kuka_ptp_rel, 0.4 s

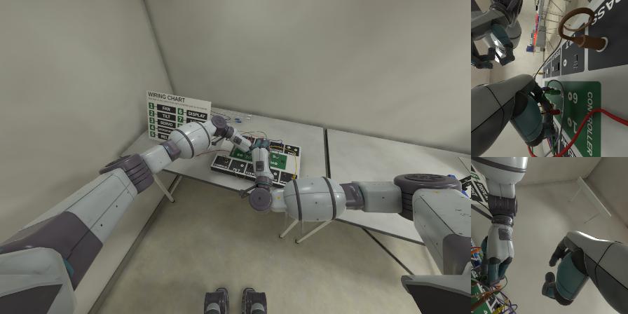R joints 64 43 -102 119 -55 -101 77, 612 -142 212, 83 -45 -33, 48 28 83, 6, tips 24 39 133, 26 77 135, 9 54 93. L joints 66 19 -69 61 120 -60 -144, 750 -104 69, 42 -63 -65, 80 60 -8, 0, tips 22 -45 133, 27 -69 135, 9 -54 85. Torso joints 546. Base. Head 0 51. Camera 131 0 740, 63 0 -77, 0 -100 0

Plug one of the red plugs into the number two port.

R: PTP_REL {A1 -0.07, A2 -0.01, A3 -0.06, A4 0.05, A5 -0.07, A6 -0.08, A7 -0.02}
R: GRIP(6.4)
L: PTP_REL {A1 0.68, A2 0.63, A3 -1.30, A4 0.98, A5 0.99, A6 0.89, A7 0.24}
L: SET_thumb({thumb_x -0.1, thumb_y -2.0, thumb_z -1.2})
L: SET_index({index_x 0.5, index_y 2.4, index_z -1.7})
L: SET_middle({middle_x 0.0, middle_y -0.5, middle_z -1.3})
